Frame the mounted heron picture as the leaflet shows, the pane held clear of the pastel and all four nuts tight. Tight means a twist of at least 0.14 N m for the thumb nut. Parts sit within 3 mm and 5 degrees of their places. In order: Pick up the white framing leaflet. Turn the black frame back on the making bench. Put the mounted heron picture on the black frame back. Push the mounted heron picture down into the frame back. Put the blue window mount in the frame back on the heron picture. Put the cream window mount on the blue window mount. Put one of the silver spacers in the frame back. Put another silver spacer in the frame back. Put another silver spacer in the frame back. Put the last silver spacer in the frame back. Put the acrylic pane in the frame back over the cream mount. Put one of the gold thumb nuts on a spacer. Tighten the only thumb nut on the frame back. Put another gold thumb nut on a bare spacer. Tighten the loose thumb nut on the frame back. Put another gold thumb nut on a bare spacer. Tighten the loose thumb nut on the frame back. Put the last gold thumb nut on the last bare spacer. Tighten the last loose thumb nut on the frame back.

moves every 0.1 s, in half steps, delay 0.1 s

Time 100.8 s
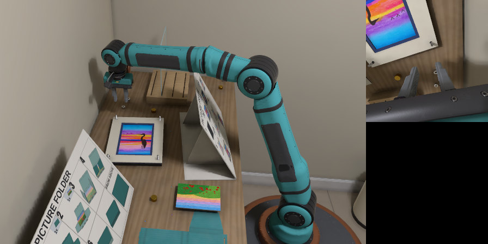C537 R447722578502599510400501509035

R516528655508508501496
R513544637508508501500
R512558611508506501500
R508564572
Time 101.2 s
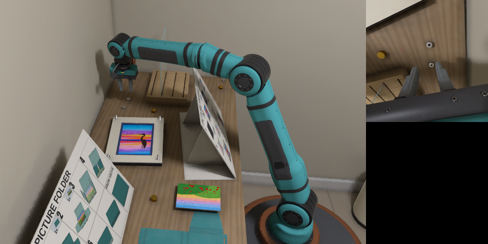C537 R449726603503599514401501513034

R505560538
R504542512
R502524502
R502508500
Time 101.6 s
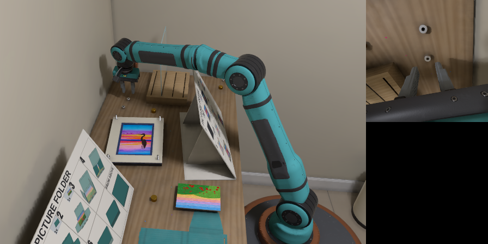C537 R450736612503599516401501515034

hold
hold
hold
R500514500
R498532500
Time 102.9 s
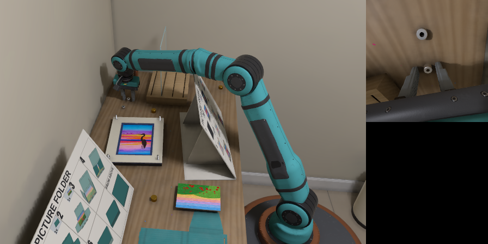C537 R449746612503599516401501515034

hold
hold
hold
R502470498
R505442493
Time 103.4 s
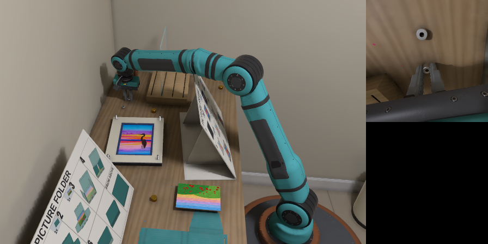C537 R449746612503599516401501515014

R518412469502506500500
R535402438502512498500
R554406406504518497500
R571418388504520497500
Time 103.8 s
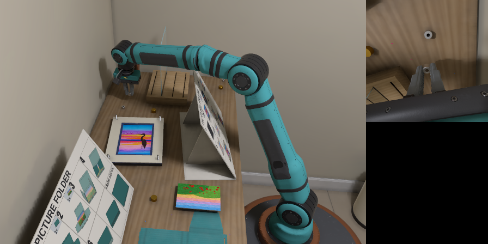C537 R452733607504599517402501519014

R586434380502524498500
R597446378500526500500
R609460381498528501500
R620470387498528501500
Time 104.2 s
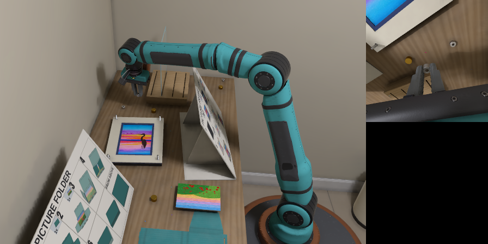C537 R465723588507598518405501532014

R624494401496526501500
R617518416496524501500
R584540443496518502500
R550550467
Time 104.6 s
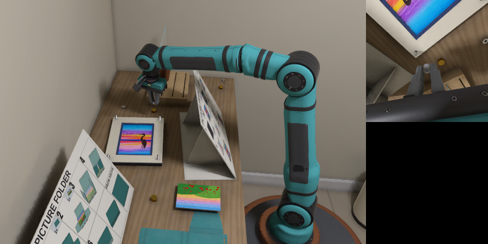C537 R484722572508598515411500545014

R520540487
R509524495
hold
hold
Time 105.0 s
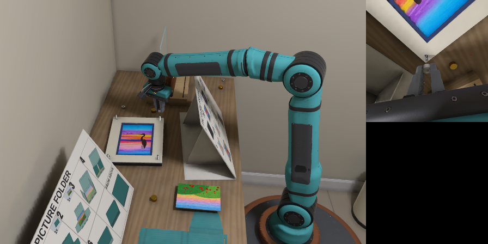C537 R488729569509599514412501548014

R503498501
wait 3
R502498499
R503502501
R501508502
R501512502
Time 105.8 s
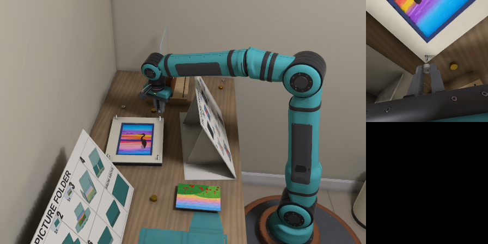C537 R488729569509599514412501548014

R501512502
R503512501
R503512501
R503512501
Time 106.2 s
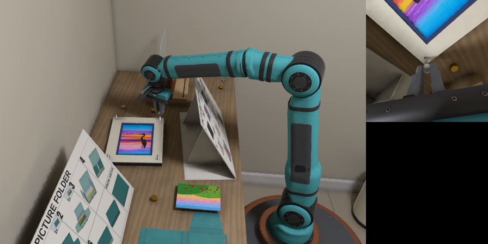C537 R488732569509599514412501548014

R502512499
R502512499
R503512501
R503512501
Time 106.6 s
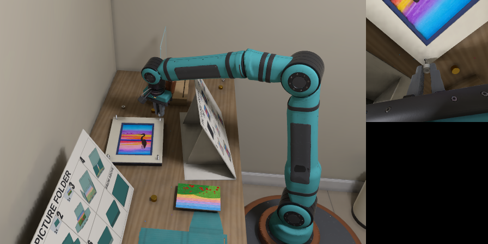C537 R488734569509599514412501548014

R503512501
R502512499
R502512499
R502512499
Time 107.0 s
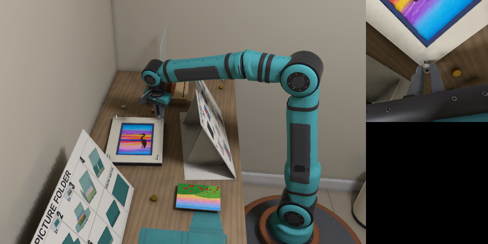C537 R488737570509599514412501548014

R502512499
R502512499
R503512501
R503508501
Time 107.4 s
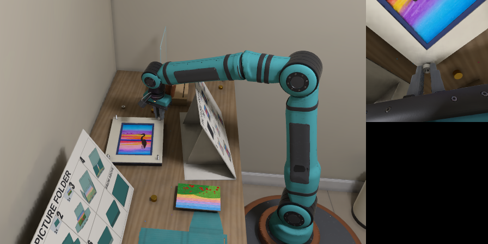C537 R488739569509599514412501548014

hold
hold
hold
R502498499500500500514
R502496499500500500513
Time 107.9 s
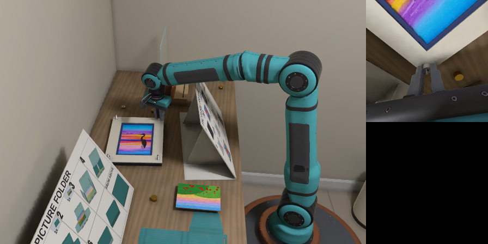C537 R488740570509599514412501548014

hold
hold
hold
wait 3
R503470501
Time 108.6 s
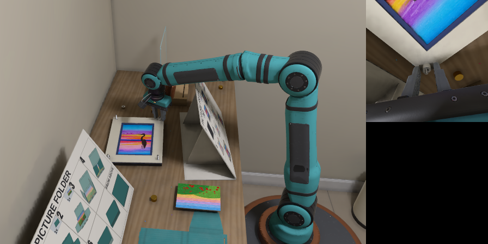C537 R488740570509599514412501548027

R505438502500498500500
R509400509502490499500
R516378516504480500504
R522362534508462498500
